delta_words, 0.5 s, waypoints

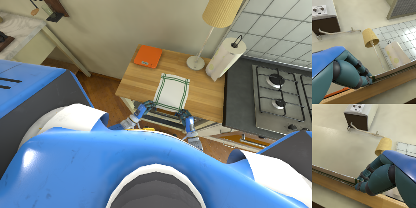R 161 650 198, -37 41 83, 14 -86 49, 0, tips 14 36 125, 20 49 125, 4 48 126. L -18 649 247, 74 41 53, -13 86 -49, 0, tips 15 -40 125, 21 -48 125, 4 -50 127. Base. Head 15 69. Camera 667, 0 93 36, 100 0 0

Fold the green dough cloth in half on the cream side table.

R right 8 up 58 away 27 tipnear 18 tipleft 5t502516495i500491496m501494497 L right 8 up 57 away 28 tipnear 18 tipleft 5t502484495i499510496m500507497 B500500500
